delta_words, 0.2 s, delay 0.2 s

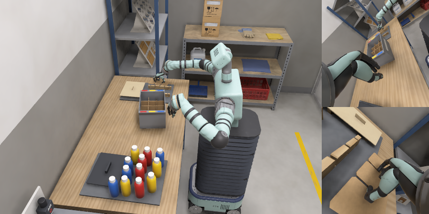R -30 1297 2098, 0 99 -11, -94 4 33, 33, tips 13 9 91, 12 71 92, 6 37 63. L 56 1025 1297, -4 100 5, 38 6 -92, 12, tips 12 -27 105, 17 -52 105, 4 -51 106. Base. Camera 1307, -1 60 80, 100 1 0

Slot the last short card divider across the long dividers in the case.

R right 7 down 3 near 1 tipleft 1 open 1t500499500i500499500m500500500 L right 0 close 1t500500500i500500500m500500500 B500500500
